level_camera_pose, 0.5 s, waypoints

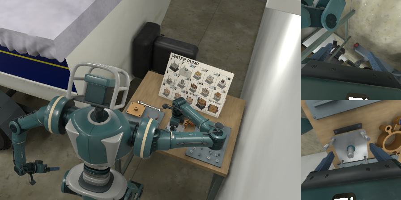R 225 1402 1117, 0 100 0, 37 0 93, 110. L -522 1726 1025, 61 64 46, -79 46 41, 110. Base. Camera 2283, 4 72 69, 100 -6 0
R556851529500600500537500593110 L370932506561564546421546541110 B500500500

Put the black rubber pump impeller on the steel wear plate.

R568833534500600500546500589106
